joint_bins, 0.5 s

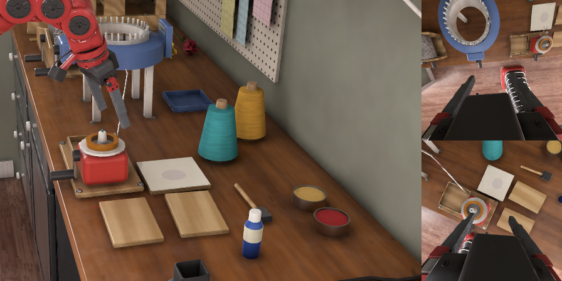R joints 15 11 -32 22 -48 -35 -25, 657 -22 197, 32 17 -93, 33 -94 -6, 80. L joints 73 37 -31 5 23 -39 -2, 609 373 403, 0 0 -100, 0 -100 0, 80. Torso joints 856. Camera 386 -1283 756, 33 84 -43, 94 -33 7

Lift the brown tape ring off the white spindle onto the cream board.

91 120 138 136 144 137 119 255 127 128 129 128 129 128 128 255 126
